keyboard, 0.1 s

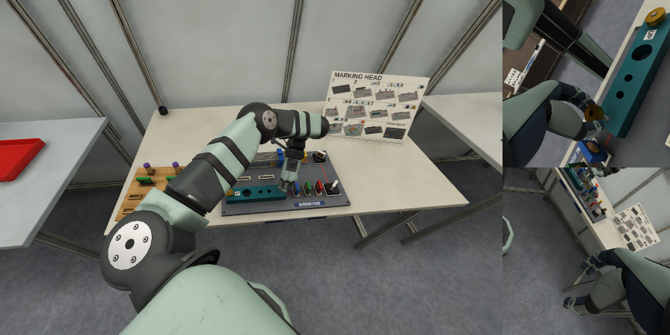R 542 471 -182, 0 100 0, -25 0 97, 51, tips 12 8 104, 20 71 105, 5 71 105, -8 34 56. L 118 568 367, -1 100 -1, 26 2 96, 21, tips 14 -22 104, 21 -56 105, 6 -54 105, -8 -36 47. Base. Head 40 52. Camera 654, 0 78 62, 100 0 0

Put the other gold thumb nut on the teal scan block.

L> d1 f1 w1 x15
